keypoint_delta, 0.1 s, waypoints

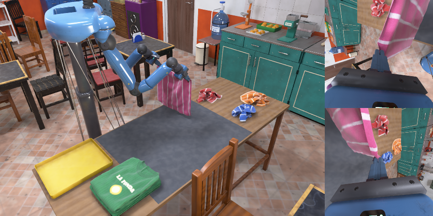R 152 806 1566, 50 74 44, 56 -67 48, 2. L -53 797 1808, 51 74 43, -56 67 -49, 2. Base. Camera 1981, -2 56 83, 100 3 0

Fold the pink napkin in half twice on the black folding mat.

R507525495497504497502498502 L505518501500497504496504500 B500500500
